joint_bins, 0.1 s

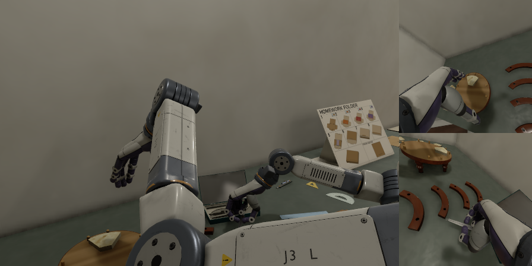R joints 8 34 -9 105 47 -66 13, 525 -249 802, -5 31 -95, 99 15 0, 0, tips 18 35 106, 19 55 108, 7 44 69, -10 41 61, -21 40 55. L joints 67 8 -52 84 28 -97 50, 649 6 1016, 0 0 -100, -100 0 0, 96, tips 15 12 123, 21 -106 124, 4 -106 125, -13 -107 122, -28 -104 102. Torso joints 690. Base. Camera 232 476 1296, 48 -84 -26, -87 -49 -4

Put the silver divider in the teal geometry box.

128 123 132 129 116 125 140 0 128 128 128 128 128 128 128 128 128 128 128 128 128 128 128 128 128 128 128 128 128 128 255 128 128 128 128 128 128 128 128 128 128 128 128 128 128 128 127 128 128 128
